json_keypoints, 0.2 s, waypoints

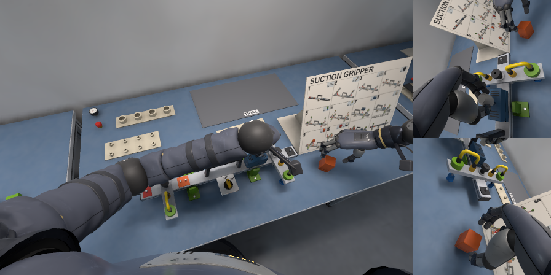R 481 -406 80, 0 1 -100, 29 96 1, 56, tips 15 11 124, 23 82 126, 7 82 125, -10 40 66, -21 39 60. L 437 -131 152, 6 8 -100, -80 61 0, 15, tips 14 -33 124, 24 -63 125, 5 -62 125, -10 -43 56, -22 -42 51. Base. Head 6 57. Camera 120 7 690, 54 6 -84, 10 -99 0
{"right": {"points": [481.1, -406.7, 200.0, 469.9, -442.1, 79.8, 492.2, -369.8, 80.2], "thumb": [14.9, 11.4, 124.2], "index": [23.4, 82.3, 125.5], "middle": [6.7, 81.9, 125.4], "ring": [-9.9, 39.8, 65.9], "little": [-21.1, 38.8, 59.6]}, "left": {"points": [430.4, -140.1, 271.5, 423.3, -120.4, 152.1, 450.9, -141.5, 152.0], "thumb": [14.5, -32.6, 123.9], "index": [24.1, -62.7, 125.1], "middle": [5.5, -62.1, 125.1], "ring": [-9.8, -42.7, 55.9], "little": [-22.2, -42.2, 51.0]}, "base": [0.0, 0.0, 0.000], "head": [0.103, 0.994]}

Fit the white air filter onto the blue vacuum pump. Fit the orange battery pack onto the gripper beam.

{"right": {"points": [481.2, -406.5, 200.3, 470.1, -442.2, 80.1, 492.5, -369.8, 80.4], "thumb": [15.0, 11.3, 124.2], "index": [23.4, 82.5, 125.5], "middle": [6.7, 82.1, 125.4], "ring": [-9.9, 39.9, 66.1], "little": [-21.0, 39.5, 58.8]}, "left": {"points": [430.3, -140.3, 271.7, 429.0, -125.1, 152.3, 445.0, -137.2, 152.3], "thumb": [17.8, -54.8, 115.5], "index": [21.6, -49.6, 120.3], "middle": [5.3, -53.3, 121.7], "ring": [-9.9, -42.4, 56.0], "little": [-21.7, -41.8, 51.2]}, "base": [-0.1, 0.0, 0.000], "head": [0.102, 0.993]}
